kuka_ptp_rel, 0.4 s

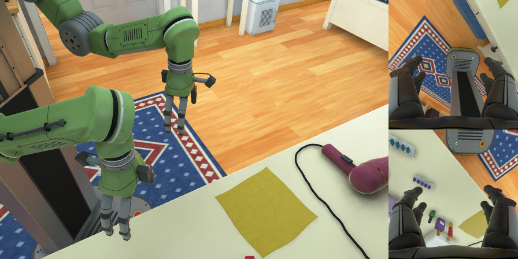R joints -10 -50 78 84 121 146 39, 364 -158 158, 0 0 -100, -5 100 0, 119, tips 18 -67 147, 18 67 147, -18 67 147, -18 -67 147. L joints -8 -49 78 82 123 145 -136, 371 146 158, 0 0 -100, 5 -100 0, 118, tips 18 67 147, 18 -67 147, -18 -67 147, -18 67 147. Torso joints 761. Camera 582 -421 694, -21 68 -70, 95 30 1

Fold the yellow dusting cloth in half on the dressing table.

R: PTP_REL {A1 -3.21, A2 11.97, A3 7.64, A4 -17.55, A5 -4.15, A6 4.52, A7 -9.81}
R: GRIP(90.6)
R: SET_thumb({thumb_x 0.0, thumb_y 6.1, thumb_z 0.1})
R: SET_index({index_x 0.0, index_y -13.1, index_z 0.2})
R: SET_middle({middle_x 0.0, middle_y -13.1, middle_z 0.2})
R: SET_ring({ring_x 0.0, ring_y 13.1, ring_z 0.2})
L: PTP_REL {A1 -1.19, A2 18.29, A3 3.43, A4 -18.94, A5 -5.46, A6 6.65, A7 4.56}
L: GRIP(90.1)
L: SET_thumb({thumb_x 0.0, thumb_y -6.3, thumb_z 0.3})
L: SET_index({index_x 0.0, index_y 12.5, index_z 0.3})
L: SET_middle({middle_x 0.0, middle_y 12.5, middle_z 0.3})
L: SET_ring({ring_x 0.0, ring_y -12.5, ring_z 0.3})
